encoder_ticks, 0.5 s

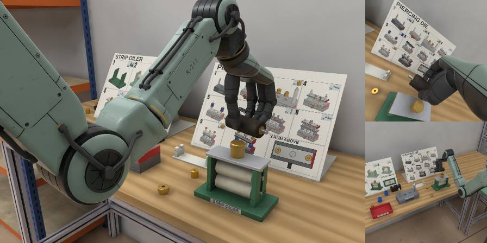R joints 7 24 104 -4 -91 5, 694 -75 193, 0 -1 -100, 97 -23 1, 32, tips 20 30 149, 27 81 150, 5 80 149, -16 77 145. Torso joints 741. Base. Camera 45 -358 428, 77 55 -33, 57 -82 -1
2132,2323,3232,2003,1012,2101,32,20,30,149,27,81,150,5,80,149,-16,77,145,741,0,0,2048

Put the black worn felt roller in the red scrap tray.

1949,2328,3284,1854,917,2279,17,23,70,134,26,56,142,5,70,146,-16,73,144,741,0,0,2048
